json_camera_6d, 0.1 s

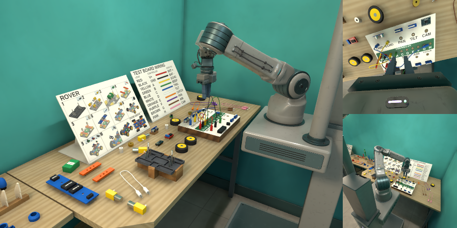R 179 -94 1393, 2 94 35, 68 -27 69, 21. Base. Camera 609, 2 -93 -38
{"arm": {"position": [0.179, -0.094, 1.393], "rotation": [-0.737, -0.223, 0.637, 0.675, -0.266, 0.688], "gripper": 0.021}, "base": [0.000, 0.000, 0.000]}

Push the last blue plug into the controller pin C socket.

{"arm": {"position": [0.193, -0.098, 1.403], "rotation": [-0.622, -0.323, 0.713, 0.783, -0.225, 0.581], "gripper": 0.021}, "base": [0.000, 0.000, 0.000]}
